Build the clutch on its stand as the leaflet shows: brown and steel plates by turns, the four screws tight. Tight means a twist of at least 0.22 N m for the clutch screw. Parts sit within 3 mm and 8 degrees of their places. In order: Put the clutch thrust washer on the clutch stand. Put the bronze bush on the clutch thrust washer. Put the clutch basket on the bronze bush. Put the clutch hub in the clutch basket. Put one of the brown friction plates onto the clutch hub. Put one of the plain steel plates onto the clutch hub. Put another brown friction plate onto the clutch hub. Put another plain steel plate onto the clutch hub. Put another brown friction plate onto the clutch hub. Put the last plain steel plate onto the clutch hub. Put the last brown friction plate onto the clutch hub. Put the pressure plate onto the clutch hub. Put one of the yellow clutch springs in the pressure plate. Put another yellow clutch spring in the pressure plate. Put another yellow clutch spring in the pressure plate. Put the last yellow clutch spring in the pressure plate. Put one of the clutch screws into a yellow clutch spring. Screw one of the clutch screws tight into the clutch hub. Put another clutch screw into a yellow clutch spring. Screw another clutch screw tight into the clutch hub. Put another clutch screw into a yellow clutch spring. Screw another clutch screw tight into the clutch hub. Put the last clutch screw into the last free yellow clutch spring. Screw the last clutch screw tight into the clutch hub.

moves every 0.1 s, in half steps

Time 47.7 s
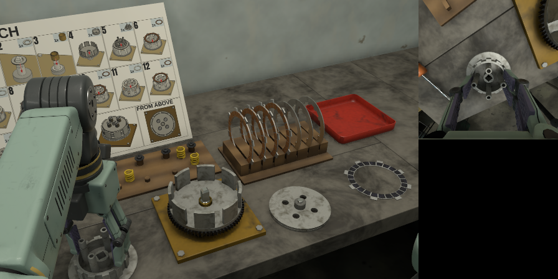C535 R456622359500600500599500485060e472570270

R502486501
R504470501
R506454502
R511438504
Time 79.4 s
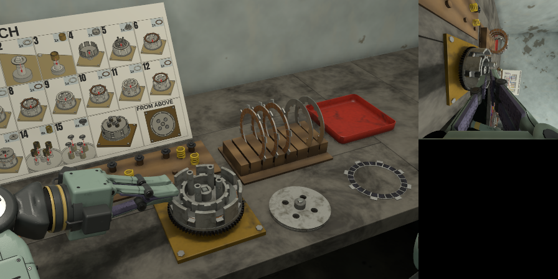C535 R480609374582528549524404514007e478629277

R499494502499500504500
R499488504497502509500
R499474504492502516500
R498464506489502521500
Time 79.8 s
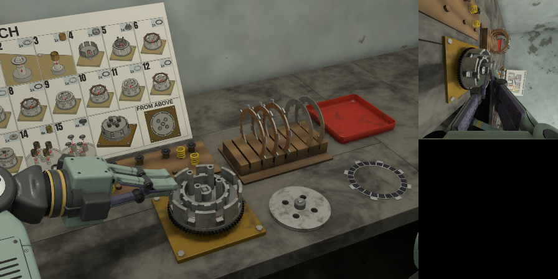C535 R480605374580537547532407518007e476625278

R502462513487502527500
R508464522485504531505
R520472530485504531500
R528478535485504531503
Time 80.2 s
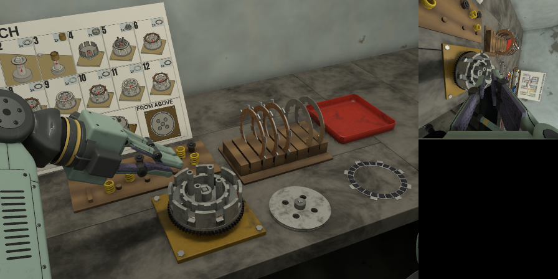C535 R483598379571558540552419526012e469609282

R535486539486502529500
R538490542486502529500
R541492548485504531500
R541492548485504531500
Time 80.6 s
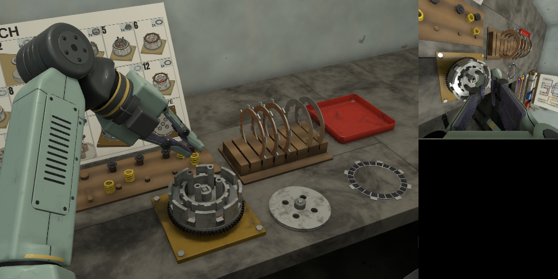C535 R491596389557577530570436532010e466595290

R541490548486502529500
R541488548485502531504
R539490547485502531500
R539490547486504529500
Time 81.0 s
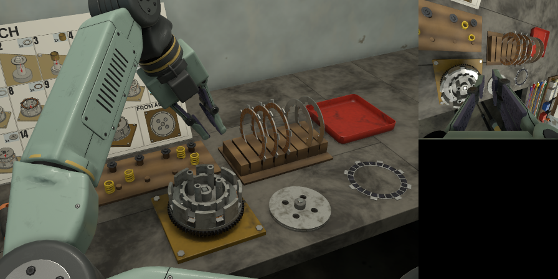C535 R500593399538590520582457537014e466579304

R541492548486504529500
R543494548488502530500
R547498554488502530500
R551502561487504527500
